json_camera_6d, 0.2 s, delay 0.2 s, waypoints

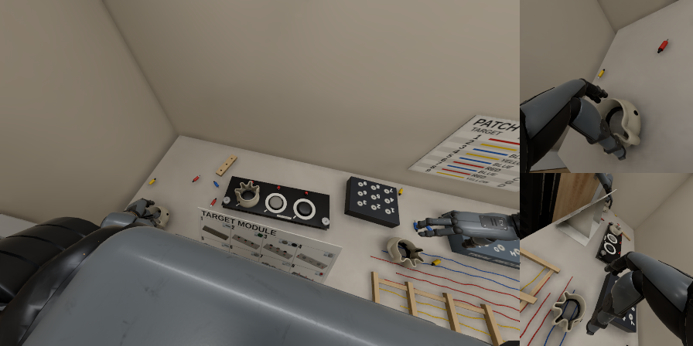R 549 191 519, 0 54 84, -93 -32 20, 96, tips 17 -13 122, 29 102 125, 6 107 125, -13 40 67. L -449 177 724, 0 54 84, 50 73 -47, 96, tips 17 11 123, 29 -105 124, 6 -105 124, -13 -40 66. Base. Head 17 57. Camera 758, 0 -54 -84
{"right": {"position": [0.549, 0.191, 0.519], "rotation": [-0.373, 0.781, -0.501, -0.928, -0.316, 0.199], "gripper": 0.096, "thumb": [0.017, -0.013, 0.122], "index": [0.029, 0.102, 0.125], "middle": [0.006, 0.107, 0.125], "ring": [-0.013, 0.040, 0.067]}, "left": {"position": [-0.449, 0.177, 0.724], "rotation": [0.865, -0.423, 0.271, 0.502, 0.726, -0.470], "gripper": 0.096, "thumb": [0.017, 0.011, 0.123], "index": [0.029, -0.105, 0.124], "middle": [0.006, -0.105, 0.124], "ring": [-0.013, -0.040, 0.066]}, "base": [0.000, 0.000, 0.000], "head": [0.299, 1.000]}

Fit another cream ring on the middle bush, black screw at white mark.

{"right": {"position": [0.549, 0.191, 0.519], "rotation": [-0.375, 0.782, -0.498, -0.927, -0.318, 0.199], "gripper": 0.096, "thumb": [0.017, -0.013, 0.122], "index": [0.030, 0.106, 0.123], "middle": [0.006, 0.107, 0.125], "ring": [-0.013, 0.040, 0.066]}, "left": {"position": [-0.449, 0.177, 0.725], "rotation": [0.865, -0.423, 0.271, 0.502, 0.726, -0.469], "gripper": 0.096, "thumb": [0.017, 0.010, 0.123], "index": [0.029, -0.105, 0.124], "middle": [0.006, -0.104, 0.124], "ring": [-0.013, -0.040, 0.066]}, "base": [0.000, 0.000, 0.000], "head": [0.289, 0.997]}
